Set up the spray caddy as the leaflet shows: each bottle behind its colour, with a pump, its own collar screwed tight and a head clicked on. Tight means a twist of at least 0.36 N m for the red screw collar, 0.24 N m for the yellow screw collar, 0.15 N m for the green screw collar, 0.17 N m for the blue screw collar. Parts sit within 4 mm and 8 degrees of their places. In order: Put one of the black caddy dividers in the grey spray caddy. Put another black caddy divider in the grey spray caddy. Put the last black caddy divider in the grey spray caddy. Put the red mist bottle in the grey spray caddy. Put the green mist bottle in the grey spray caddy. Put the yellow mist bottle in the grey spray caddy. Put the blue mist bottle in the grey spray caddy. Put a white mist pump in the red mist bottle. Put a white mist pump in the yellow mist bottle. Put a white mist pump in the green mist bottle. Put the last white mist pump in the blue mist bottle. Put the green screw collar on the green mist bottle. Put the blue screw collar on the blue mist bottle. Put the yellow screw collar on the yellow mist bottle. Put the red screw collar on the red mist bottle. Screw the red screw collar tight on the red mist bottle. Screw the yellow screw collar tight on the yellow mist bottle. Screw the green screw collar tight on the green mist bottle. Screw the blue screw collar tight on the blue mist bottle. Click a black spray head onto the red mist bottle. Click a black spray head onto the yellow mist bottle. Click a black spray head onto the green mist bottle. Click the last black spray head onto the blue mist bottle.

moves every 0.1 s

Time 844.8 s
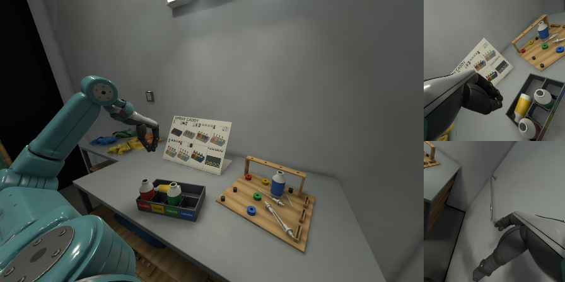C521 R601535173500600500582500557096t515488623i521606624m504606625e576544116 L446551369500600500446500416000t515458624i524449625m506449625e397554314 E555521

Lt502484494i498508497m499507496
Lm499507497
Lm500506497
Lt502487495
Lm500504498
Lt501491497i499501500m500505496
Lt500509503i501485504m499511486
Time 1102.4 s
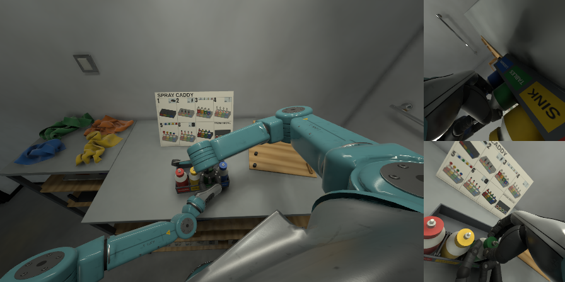C545 R497622337500600500524500597025t515525624i524563625m506566626e560566335 L498630335487507599401502487016t509474623i514429625m507455563e425591251 E468545

R503500500t500499500
R502499500500498500500t499498500i500501500m500502500
R503498500500491500500t499498500i500501500m500502500
R504497500500483499500t499495500i500505500m500505500 Lt508482495i504521494
R503498500499468500500t500493500i500511499m500508499
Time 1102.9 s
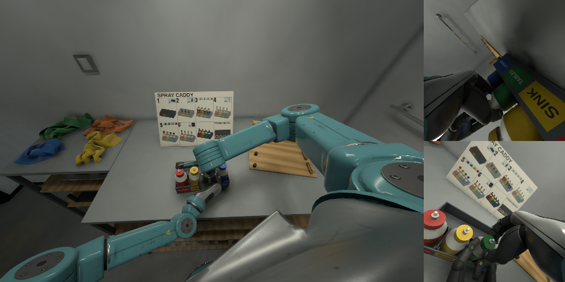C545 R498621336501600500506500600034t515521625i525569626m506571626e563564335 L497630336487507599401502486017t509475623i514430625m507455563e425591251 E468545

R501499501499454500500t500495500i499511499e545477496 Lt508480495i504522494
R501500501500447500500t500498500i498508499m500504499
R500500501500445500500i499501500m500501500
R501500501499446500500 Lt508481495i504521494
R501501501499448501500e527476490 Lt507483496i503519495
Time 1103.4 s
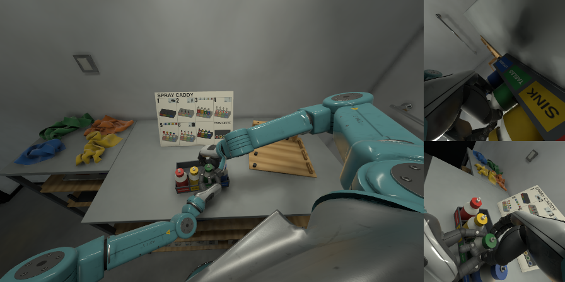C545 R498621336502600500421502561044t515518625i524577625m506576625e586553330 L497630336487507599401502486017t509475623i514430625m507455563e425591251 E468545

R500501501499454501500 Lt507484496i503518495
R500500502499462501500 Lt507485497i503517496
R500500502499466501500
R500500503499468501500
R500500503500468500500
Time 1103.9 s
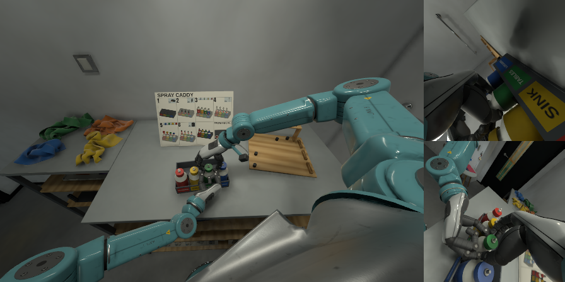C545 R498621336501600500400501503043t515518625i524576625m506576625e588545330 L497630336486507599401502486017t509475623i514430625m507455563e425591251 E468545

R500500502500468500500 Lt507486497i503515496
R499501501500466500500e487510506 Lt507487497
R499501501499458500500 Li503514496
R500501501499450500500
R499500501499446501500 Lt507485497i503516496
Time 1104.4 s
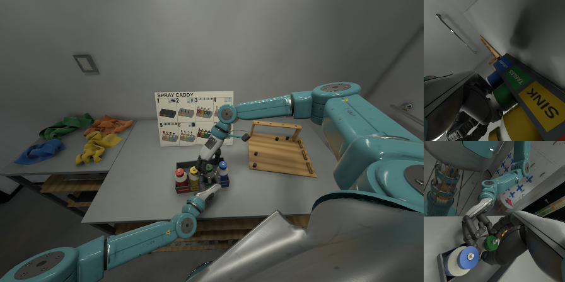C545 R498621336501600500423501436043t515518625i524576625m506576625e578549334 L497630336486507599401502486018t509475623i514430625m507455563e425591251 E468545

R500501500499445500500 L499512498t508481495i504521494
R500501500500445500500e451502511 Lt508477493i504524492
R500501501500446499500 Li504524492
R500500502500446499500 Lt508477494
R500501502500449499500e458495502 Lt508478494
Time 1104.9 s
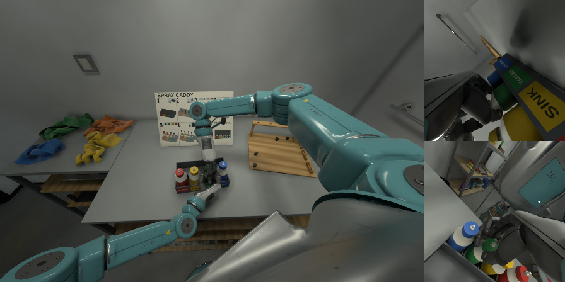C545 R498620336500600499523499403043t515518625i524576625m506576625e554552339 L497630336486507599401502486017t509475623i514430625m507455563e425591251 E468545

R500504502501461499500
R501506502501476499500t500504500i500497500m500496500 Lt508480495i504521494
Rt500505500i500495500m500495500 Lt508482495i504520494
Rt500505500m500495500 Lt508483496i504519495
R500502501501502500500t500505500i500496500m500495500 Lt507484496i503518495
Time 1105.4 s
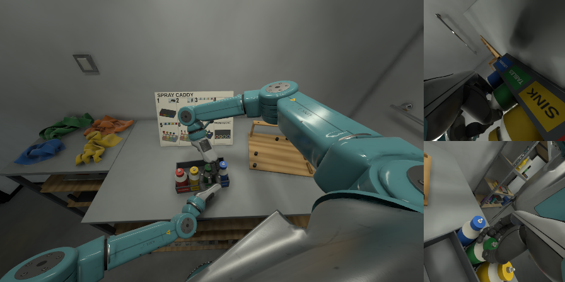C545 R498622336501600500551499414035t515522625i524571625m506571625e545551339 L497630336486507599401502486017t509475623i514430625m507455563e425591251 E468545

R500501501501503500500t500499500i500496500m500495500
R501501501500504500500i500496500m500495500
R500501501500510500500i500496501m500495500 Lt508483496
R500501501500527500500i500496501m500495500e516500501 Lt508481495i504520494
R500501501500543500500i500495500m500495500 Li504521494
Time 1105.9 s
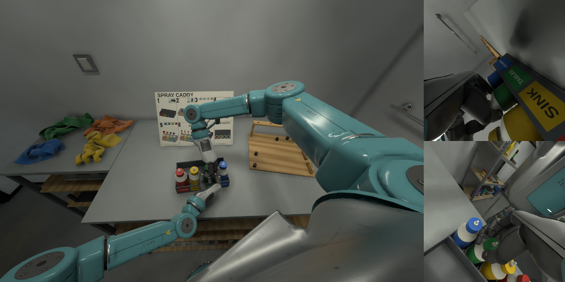C545 R498622336501600500532500405030t515521625i524566626m506565626e549551339 L497630336486507599401502486017t509475623i514430625m507455563e425591251 E468545

R501501502500550500500i500493500m500500499
R500501502500551500500i500493499e545499495 Lt508480495
R500501503500552501500i500494500m500499499
R500501503500552501500t500503499i500498499e546494490
R500500503501552500500t501510498i499495498m499494498
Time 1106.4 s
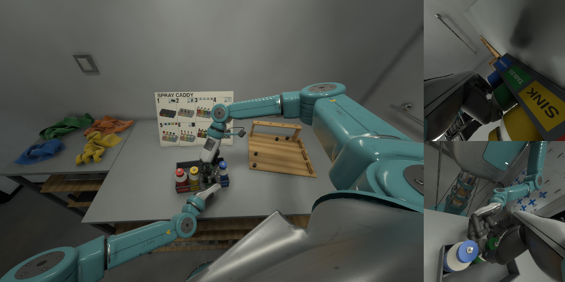C545 R498622336501600500434501425027t515522624i525560626m507569626e571550336 L497630336487507599401501486017t509475623i514430625m507455563e425591252 E468545

R500500504501550500500t501517497i498492497m499490497 Lt508481495i504520494
R501501504501545501500t501518496i498490497m499488496
R501501505501539501500e522490491 Lt508483496
R501501505501536501500i498489496m499485495 Li504519495
R502501504500534500500t500513496i497488496
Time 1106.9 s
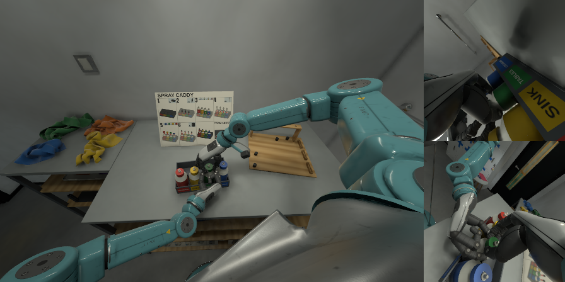C545 R498622335501600500400501491020t516529623i525559626m506569626e586546331 L498630336487507599401502487016t509474623i514429625m507455563e426591252 E468545

R503501504500533500500
R503502504501533500500 Lt507486497i503518495
R503502504501536499500 Lt507487497i503517495
R503502505501539499500 Lt507489498i503516496
R504502505501543499500 Lt508490498i503515496
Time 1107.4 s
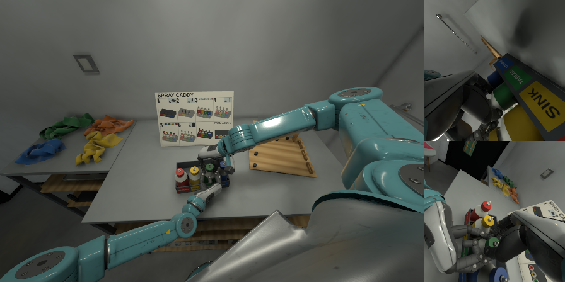C545 R497622335501600499416501554020t516529623i524559626m506568626e588550329 L498630336487507599401502487016t508473623i514428625m507455563e426591252 E468545

R504502505501548499500 Lt508489498i503516496
R505502505501552499500
R505502504501553499500 Lt507488497i503518495
R505502503501553499500e454521510 Lt508488497
R506502502501552498500t497514496e452520507
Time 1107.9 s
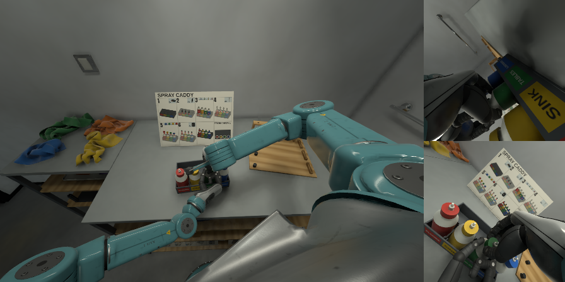C545 R497622336499600499494501600020t518528624i524559626m506567626e571561334 L498630335487507599401502487016t508472623i514428625m507455563e426591252 E468545

R506502501501542498500e462517503 Lt508486497i504520495
R505501500500522498500 Lt508483496i504523494
R505502500500507498500 Lt509482495i505525493
R505502500t496516496m500488496 Li504524493
Li504523493
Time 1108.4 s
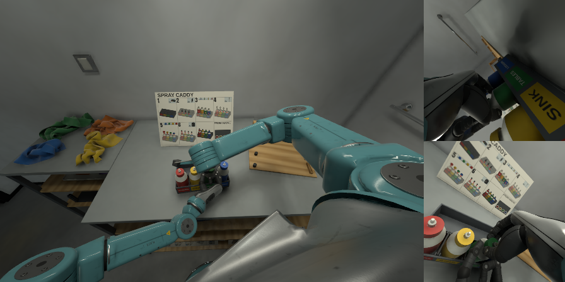C545 R497622336499600500523500597020t518528624i524558626m506566626e561565335 L498630335487507599401502487015t508472623i514428625m507455563e426591251 E468545

Rt498509498i499494498m500493498 Lt509484496i504522494
R505501500500502498500t500501500i500499500m500499500
Rt500499500i500501500m500501500 Lt509485496i504521494
R504501500499500499500t499498500i499501500m500501500 Lt509486497
R505499500499495499500t498498499i499501499m500502499 Li504520495
